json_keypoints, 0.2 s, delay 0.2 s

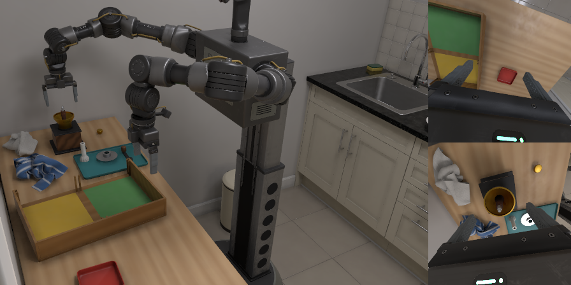R 594 -543 225, 0 0 -100, -100 5 0, 110. L 538 233 326, 0 0 -100, 0 100 0, 110. Base. Camera 969 1256 1010, -48 -73 -49, -85 53 5
{"right": {"points": [593.7, -543.7, 345.3, 658.5, -546.6, 225.2, 528.7, -540.4, 225.3]}, "left": {"points": [538.4, 232.9, 446.3, 538.3, 297.9, 326.3, 538.4, 167.9, 326.3]}, "base": [0.0, 0.0, 0.000]}

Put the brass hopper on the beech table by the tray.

{"right": {"points": [594.7, -542.9, 338.2, 659.5, -546.1, 218.1, 529.6, -539.9, 218.3]}, "left": {"points": [538.4, 232.8, 446.2, 538.3, 297.8, 326.3, 538.4, 167.8, 326.2]}}
